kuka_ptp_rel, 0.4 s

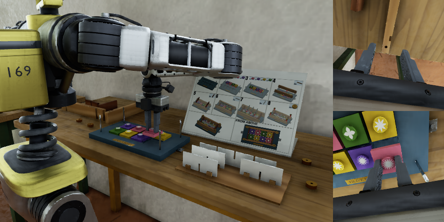R joints 82 21 -100 111 79 -81 81, 341 -27 915, -1 0 -100, 19 -98 0, 24. L joints 94 92 -99 71 -88 85 77, 322 639 978, 0 -1 -100, -99 -15 0, 46. Torso joints 461. Base. Camera -217 -667 1233, 67 68 -29, 71 -70 0

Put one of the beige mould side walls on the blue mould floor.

R: PTP_REL {A1 -0.03, A2 -0.10, A3 0.00, A4 -0.14, A5 0.00, A6 0.00, A7 -0.04}
R: GRIP(14.4)
L: PTP_REL {A1 -0.58, A2 -0.59, A3 -0.43, A4 -1.53, A5 0.46, A6 -1.10, A7 0.82}
